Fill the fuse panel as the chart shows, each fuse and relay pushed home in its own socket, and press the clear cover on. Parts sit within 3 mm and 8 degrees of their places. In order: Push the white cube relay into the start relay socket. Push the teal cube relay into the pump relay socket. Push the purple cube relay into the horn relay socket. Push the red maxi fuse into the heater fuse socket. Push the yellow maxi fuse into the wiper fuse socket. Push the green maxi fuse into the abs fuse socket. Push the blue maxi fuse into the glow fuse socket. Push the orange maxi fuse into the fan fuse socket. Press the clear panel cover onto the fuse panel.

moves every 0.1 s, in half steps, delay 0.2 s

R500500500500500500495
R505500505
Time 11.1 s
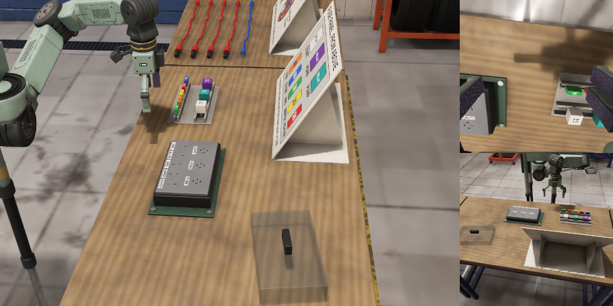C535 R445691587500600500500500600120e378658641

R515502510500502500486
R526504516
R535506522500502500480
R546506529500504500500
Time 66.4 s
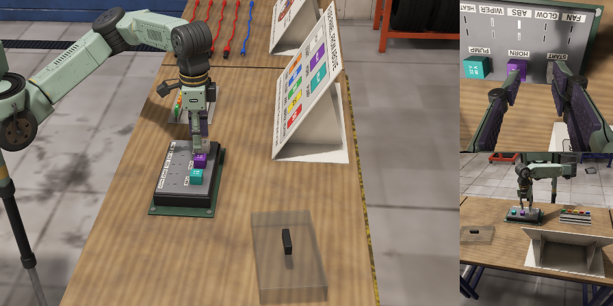C535 R477690544501600500499500600043e423653613

R492500551500474500500
R492500555500474500500
R491500557500472500500
R493500562502470500500
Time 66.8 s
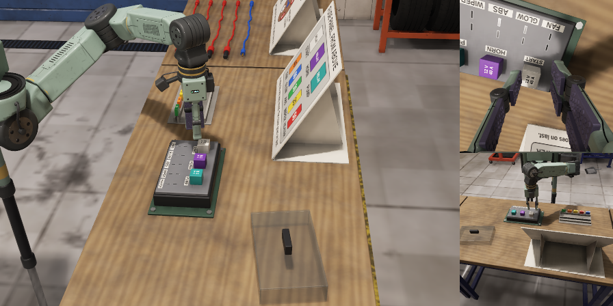C535 R475690556500600500478501598037e416653619

R490500563502468500497e457492528
R490500565500468500507
R492500568500466500500
R492498570500466500500
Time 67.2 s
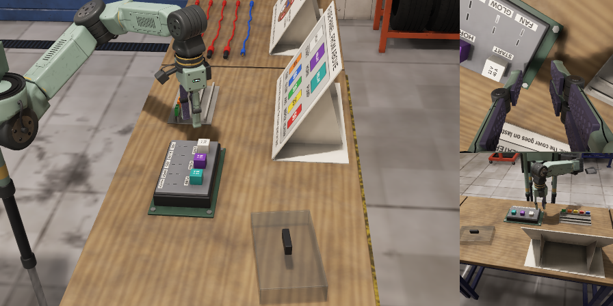C535 R473690568501600500459500591035e407652626

R491500571500466502500
R489500571500464502500
R489500571502464500497
R489500573502464500500
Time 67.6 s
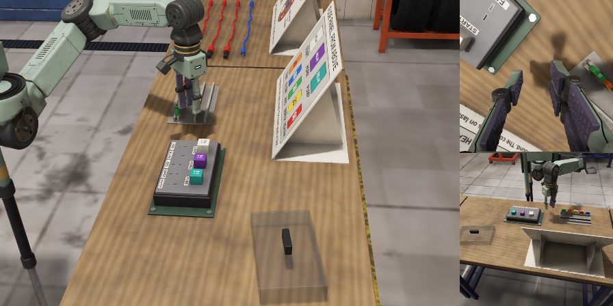C535 R471690583500600499436500577035e398652631

R489500575500464500496e455492515
R491500575500462500500
R491500571502462500500
R489500571502464500500
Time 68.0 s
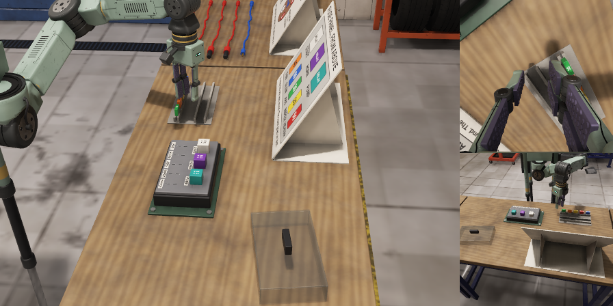C535 R469690599500600500418500557030e389651635

R489500571500466500500
R489500571500466500503
R490502567500466500497
R490500565502466500500
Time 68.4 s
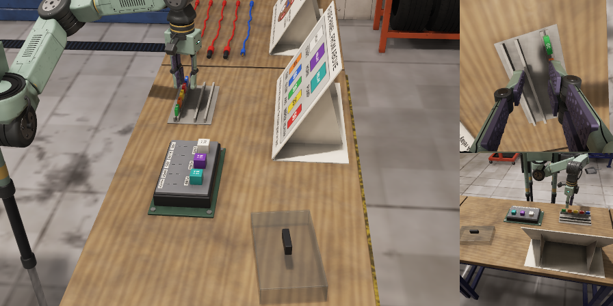C535 R467690615500600500406500533031e382651637

R492500566502470500494
R492502564500480500500
R493506558500490500500
R493516547
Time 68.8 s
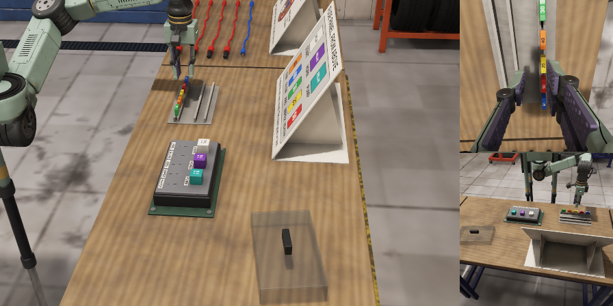C535 R465691629500600500401500513027e378652638

R494526538
R496536524500500500503
R498540514
R499538504502500500496
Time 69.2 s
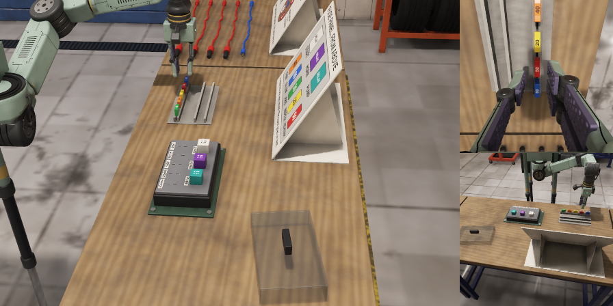C535 R463696637500600500401500511028e376655640

R500536500
R500532498
R500528500
R500522500
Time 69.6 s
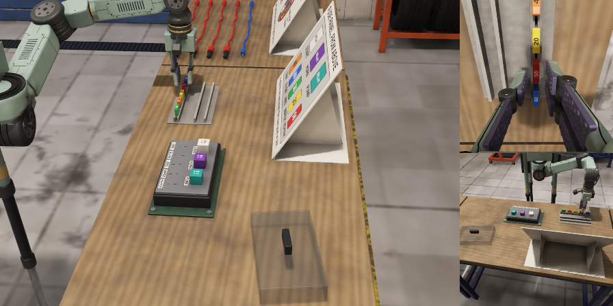C535 R463704637500600501401500511024e375658641

R500516500
R500510500
hold
hold
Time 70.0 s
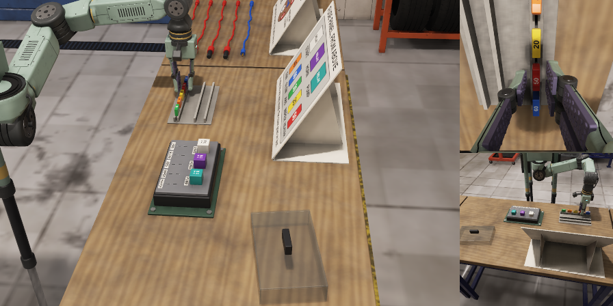C535 R463707637500600501401500511024e374660642

R500498500500500500476
hold
hold
hold
hold
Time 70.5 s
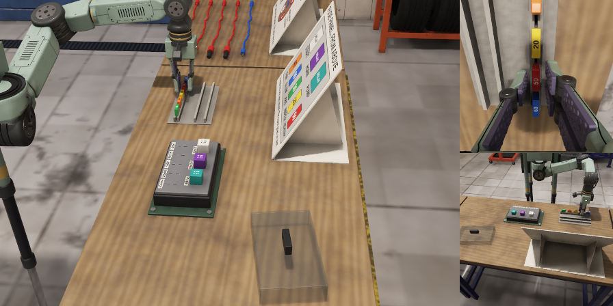C535 R463707637500600501401500511014e374660642

hold
hold
hold
hold
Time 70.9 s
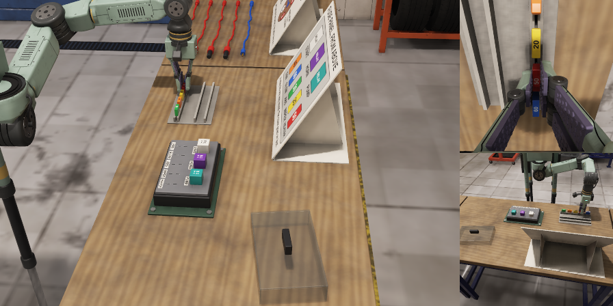C535 R463707637500600501401500511008e374660642

hold
R500492500
R500484500
R502474498
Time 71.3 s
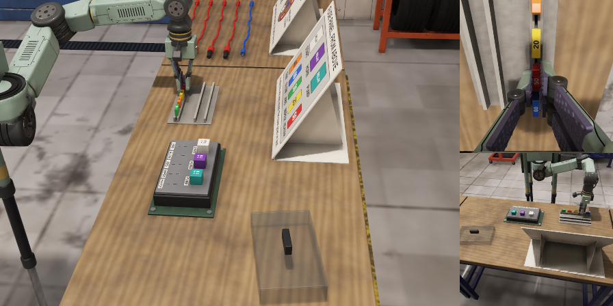C535 R463707637500600501401500511008e374660642

R500470498
R500464500
R498460500
R499458492
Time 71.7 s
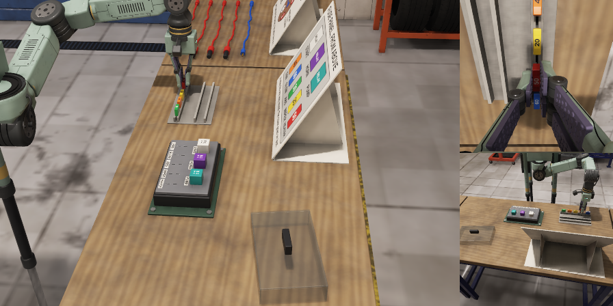C535 R463701637500600501401500511008e375657641

R499458482500502500500
R499466467500510500500e501476490
R499476453500518500500
R499488441500524500500
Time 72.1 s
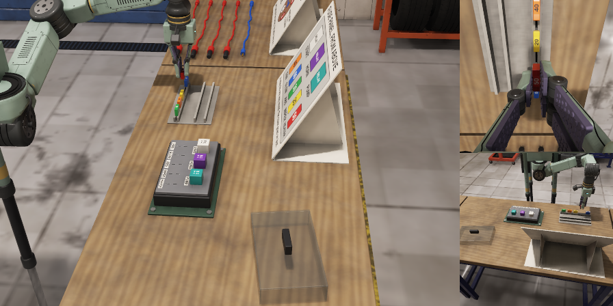C535 R463693635500600501401500512008e376653639

R500498435498528500500
R500500431498530500500
R501498427500532502500
R499498423500532502500
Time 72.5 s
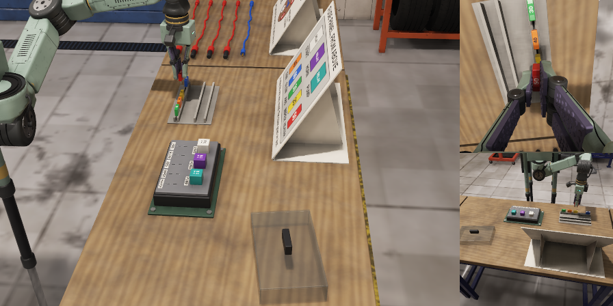C535 R463690622500600500405500531008e377652638

R500500421498534500500
R498500419498536500500
R498500417500536500500
R498500417500536500500
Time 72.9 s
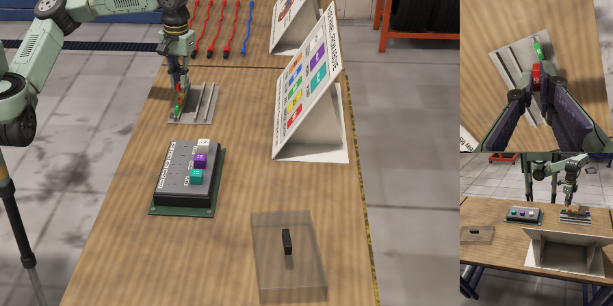C535 R463690605500600500415500553008e383652637

R498502417498536500500e534496487
R498502417498536502500
R499500415500536500500
R499500413500538500500
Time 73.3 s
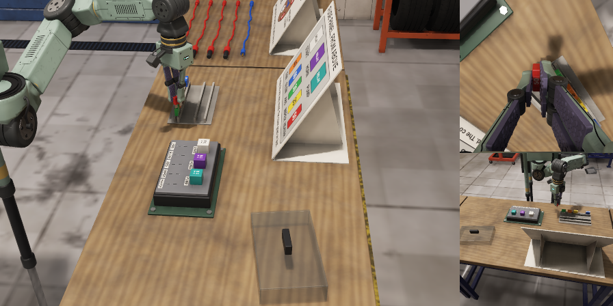C535 R463690587500600500433500574008e390651634

R499500413498538500500
R498500417498536500500
R498500417498536500500
R500500419500534500500e548494465
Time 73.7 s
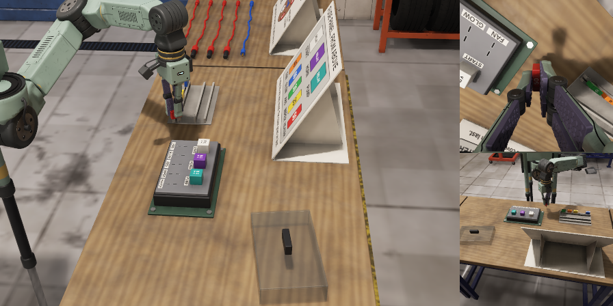C535 R462690566500600500459500591008e401651629

R500500421500534500500
R499500423500534500500
R499500425498534500500
R500500431498530500500
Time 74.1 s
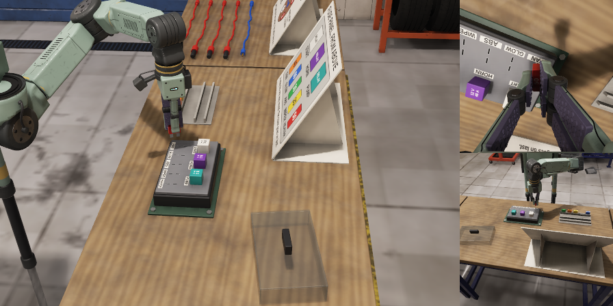C535 R462690549500600501484499599008e412650621

R500498433498528500500
R499500437500526500500e534494461
R499502441500522500500
R498500445500512500500
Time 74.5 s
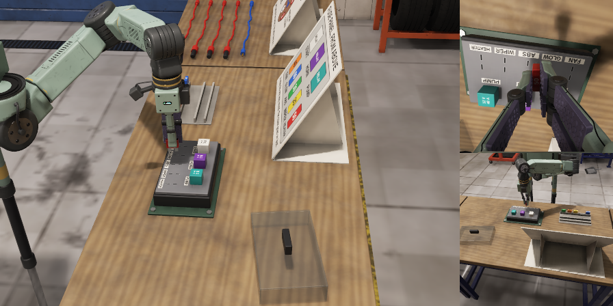C535 R462690536500600500503500600008e421650612

R500500449
R499502453
R498506457
R501510466
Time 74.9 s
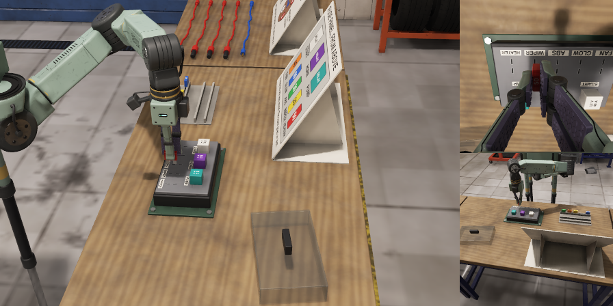C535 R462690525500600500511500599008e427648604

R500514472
R500516484
R499518492
R500512498
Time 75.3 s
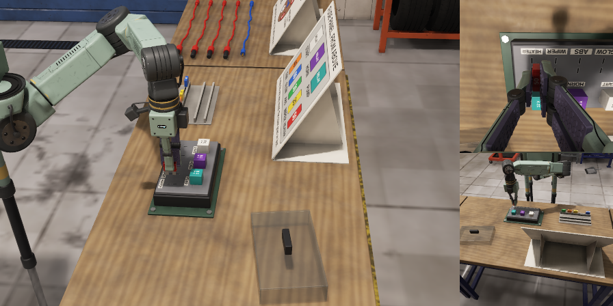C535 R462693518500600500511500599008e430649600

hold
hold
hold
R500502500
